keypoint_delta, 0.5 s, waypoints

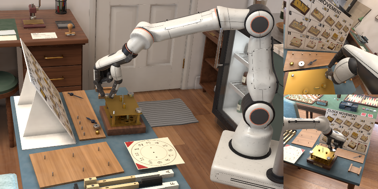R -86 809 1608, 1 100 -1, -94 1 34, 5, tips 23 48 176, 23 85 178, 9 64 89, -14 61 79, -31 59 72. Base. Camera 913, 3 45 89, 100 -7 0

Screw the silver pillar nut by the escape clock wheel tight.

R501501503495501500509501504t503520494i502479493m500500501r500500500l501500500 B500500500
